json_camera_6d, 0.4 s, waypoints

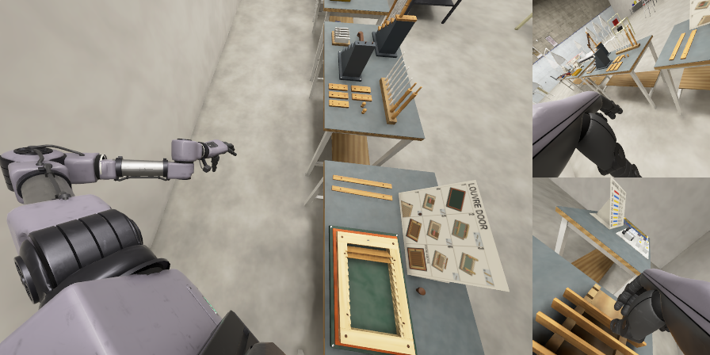R 383 953 537, -1 44 90, -13 89 -43, 14, tips 15 32 125, 22 61 125, 5 61 125, -11 40 66, -27 38 59. L -188 -74 790, 0 40 92, -67 68 -30, 96, tips 15 12 123, 26 -105 124, 5 -106 125, -16 -106 122, -40 -102 103. Base. Camera 954, 0 -40 -92
{"right": {"position": [0.383, 0.953, 0.537], "rotation": [0.992, 0.118, -0.046, -0.126, 0.892, -0.434], "gripper": 0.014, "thumb": [0.015, 0.032, 0.125], "index": [0.022, 0.061, 0.125], "middle": [0.005, 0.061, 0.125], "ring": [-0.011, 0.040, 0.066], "little": [-0.027, 0.038, 0.059]}, "left": {"position": [-0.188, -0.074, 0.790], "rotation": [0.740, 0.616, -0.270, -0.673, 0.678, -0.296], "gripper": 0.096, "thumb": [0.015, 0.012, 0.123], "index": [0.026, -0.105, 0.124], "middle": [0.005, -0.106, 0.125], "ring": [-0.016, -0.106, 0.122], "little": [-0.040, -0.102, 0.103]}, "base": [0.000, 0.000, 0.000]}

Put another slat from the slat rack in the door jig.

{"right": {"position": [0.379, 0.982, 0.560], "rotation": [0.991, 0.121, -0.050, -0.130, 0.879, -0.458], "gripper": 0.014, "thumb": [0.015, 0.032, 0.125], "index": [0.022, 0.061, 0.125], "middle": [0.005, 0.061, 0.125], "ring": [-0.011, 0.040, 0.066], "little": [-0.027, 0.038, 0.059]}, "left": {"position": [-0.188, -0.074, 0.790], "rotation": [0.740, 0.617, -0.269, -0.673, 0.678, -0.296], "gripper": 0.096, "thumb": [0.015, 0.012, 0.123], "index": [0.026, -0.105, 0.124], "middle": [0.005, -0.106, 0.125], "ring": [-0.016, -0.106, 0.122], "little": [-0.040, -0.102, 0.103]}, "base": [0.000, 0.000, 0.000]}
